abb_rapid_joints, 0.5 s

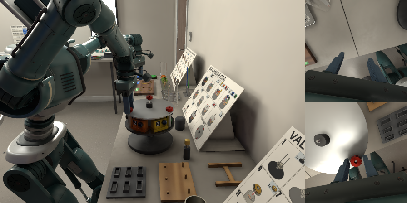R joints 136 14 -124 118 -54 57 91, 337 -37 183, 0 0 -100, -20 -98 0, 36. L joints 134 76 -125 124 -77 92 14, 349 330 197, 0 0 -100, -51 -86 0, 62. Torso joints 410. Base. Camera 424 -774 505, 1 93 -37, 100 -2 -2
T_ROB_R: MoveAbsJ [135.6,13.8,-124.3,117.9,-53.8,56.7,90.8], vmax, fine, tool0;
T_ROB_R: g_MoveTo 35.7;
T_ROB_L: MoveAbsJ [134.4,76.4,-124.5,123.7,-77.0,92.0,14.0], vmax, fine, tool0;
T_ROB_L: g_MoveTo 62.2;
Set_torso [410.4];
Set_base [0.0,0.0,0.0];

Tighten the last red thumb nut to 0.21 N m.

T_ROB_R: MoveAbsJ [126.1,19.1,-115.0,118.0,-63.1,65.8,32.1], vmax, fine, tool0;
T_ROB_L: MoveAbsJ [134.3,76.4,-124.6,123.7,-77.1,91.9,14.0], vmax, fine, tool0;
Set_torso [411.4];
Set_base [-0.2,0.0,0.0];
